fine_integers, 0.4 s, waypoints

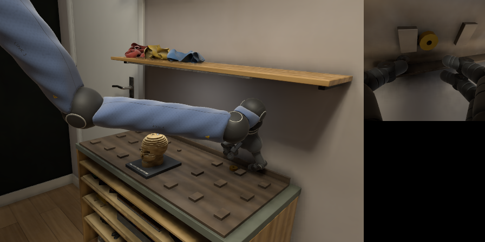R 780 -646 38, 48 18 -86, 19 93 31, 59, tips 0 -41 168, 15 40 169, -15 40 169. Base. Camera -102 -880 441, 84 47 -28, 50 -86 4
78015,-64642,3785,3638,26169,3493,5865,0,-4105,16771,1517,4030,16903,-1517,3991,16899,0,0,0

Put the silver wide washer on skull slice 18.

77204,-66090,3563,3651,26171,3566,6372,0,-4545,16889,1517,4043,16864,-1517,4006,16882,24,-3,1
